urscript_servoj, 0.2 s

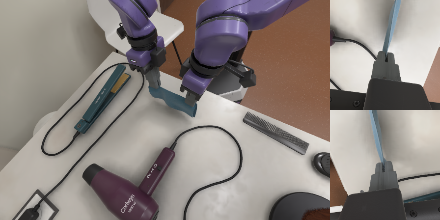R joints 100 12 64 65 -51 -73 -21, 629 -33 858, 16 14 -98, 99 -2 15, 2. L joints 108 17 53 70 -43 -66 -32, 630 89 857, 15 -14 -98, -99 2 -15, 2. Torso joints 690. Camera 830 180 1241, -32 -32 -89, -52 84 -12
servoj([1.7521, 0.2137, 1.1253, 1.1289, -0.8943, -1.2745, -0.3726]) # right
rq_move(249) # right
servoj([1.8805, 0.2926, 0.9166, 1.2209, -0.7485, -1.1444, -0.5621]) # left
rq_move(249) # left
set_torso([0.690])

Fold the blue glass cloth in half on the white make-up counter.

servoj([1.7567, 0.2205, 1.1140, 1.1556, -0.9238, -1.2467, -0.3598]) # right
rq_move(250) # right
servoj([1.8857, 0.2988, 0.9053, 1.2477, -0.7802, -1.1080, -0.5529]) # left
rq_move(254) # left
